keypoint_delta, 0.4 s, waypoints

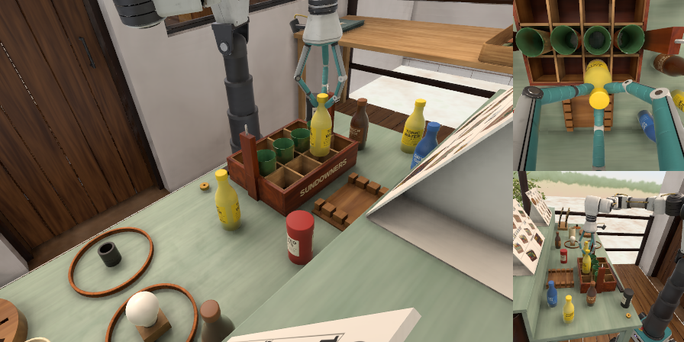R 131 332 706, 2 100 0, 98 -2 19, 17, tips 0 -14 198, 12 8 198, -14 9 199. Base. Camera 566, -6 60 80, 100 9 0

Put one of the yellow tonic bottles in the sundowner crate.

R500521500481500495520499503t500528489i461480479m540476477 B500500500
